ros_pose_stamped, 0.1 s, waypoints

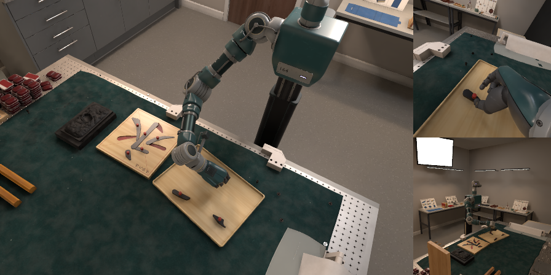R 465 -64 859, -39 10 -91, 8 99 7, 13, tips 15 27 125, 15 67 125, 6 43 74, -10 40 66, -22 39 60. Base. Camera 1005 107 1811, -56 -26 -78, -50 86 7
pose: {position: {x: 0.4649, y: -0.0638, z: 0.8590}, orientation: {x: -0.031, y: -0.978, z: -0.045, w: 0.203}}
gripper: {position: 0.0133}
thumb: {thumb_x: 0.0150, thumb_y: 0.0267, thumb_z: 0.1249}
index: {index_x: 0.0152, index_y: 0.0665, index_z: 0.1254}
middle: {middle_x: 0.0064, middle_y: 0.0435, middle_z: 0.0741}
ring: {ring_x: -0.0099, ring_y: 0.0398, ring_z: 0.0657}
little: {little_x: -0.0216, little_y: 0.0388, little_z: 0.0596}
base: {forward: 0.0000, left: 0.0000, turn_left: 0.000}

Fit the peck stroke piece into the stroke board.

pose: {position: {x: 0.4650, y: -0.0643, z: 0.8594}, orientation: {x: -0.033, y: -0.978, z: -0.046, w: 0.202}}
gripper: {position: 0.0140}
thumb: {thumb_x: 0.0151, thumb_y: 0.0259, thumb_z: 0.1241}
index: {index_x: 0.0150, index_y: 0.0663, index_z: 0.1254}
middle: {middle_x: 0.0063, middle_y: 0.0436, middle_z: 0.0736}
ring: {ring_x: -0.0099, ring_y: 0.0397, ring_z: 0.0651}
little: {little_x: -0.0214, little_y: 0.0387, little_z: 0.0597}
base: {forward: -0.0001, left: -0.0005, turn_left: -0.001}
